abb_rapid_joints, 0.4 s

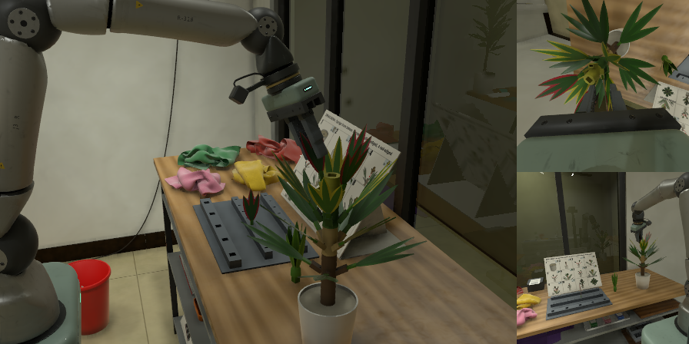R joints 10 10 8 92 -20 59 -12, 577 -83 387, 34 -28 -90, -24 90 -37, 26. Torso joints 504. Base. Camera 230 -918 703, 26 89 -37, 96 -29 -2
MoveAbsJ [9.7,9.9,8.2,91.7,-19.9,59.0,-12.2], vmax, fine, tool0;
g_MoveTo 25.7;
Set_torso [504.1];
Set_base [0.0,0.0,0.0];

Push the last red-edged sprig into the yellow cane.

MoveAbsJ [8.2,6.3,9.1,87.3,-18.8,67.4,-12.5], vmax, fine, tool0;
Set_base [0.0,-0.2,0.0];
